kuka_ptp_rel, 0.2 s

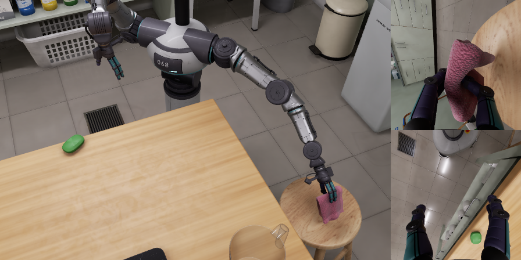R joints 156 11 40 74 -23 -93 -41, 326 -99 910, 0 0 -100, 27 96 0, 83, tips 0 -50 96, 8 49 97, -8 49 97. L joints 68 75 57 38 8 -2 -55, 297 670 580, 55 60 -59, -40 -43 -81, 4, tips 0 9 96, 8 -7 99, -8 -7 99. Torso joints 55. Camera 1157 544 1784, -61 -25 -75, -39 92 0

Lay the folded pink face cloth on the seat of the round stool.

R: PTP_REL {A1 -0.08, A2 -0.28, A3 0.18, A4 -1.21, A5 0.09, A6 -0.97, A7 -0.19}
L: PTP_REL {A1 3.87, A2 0.40, A3 -4.30, A4 1.20, A5 2.75, A6 0.28, A7 -2.02}
L: GRIP(0.0)
SET_torso({t1 -12.3})
